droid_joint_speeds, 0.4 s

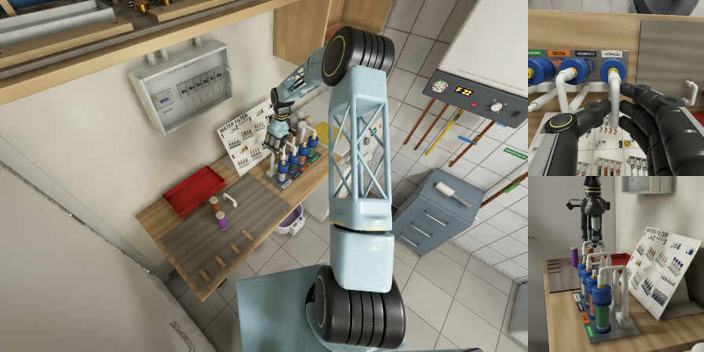R joints 16 52 19 86 -18 48 -114, 806 -34 240, -5 3 -100, -55 83 6, 8, tips 0 -18 175, 30 13 178, 0 13 178, -30 15 178. Torso joints 780. Camera 14 190 1045, 61 -12 -78, -19 -98 0

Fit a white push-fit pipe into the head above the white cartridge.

[0.00, 0.06, -0.01, -0.03, -0.01, 0.00, -0.02, 1.00, 0.000, 0.000, 0.000, 0.000, 0.000, 0.000, 0.000, -0.004, -0.003, 0.000, 0.000, 0.000, 0.000]
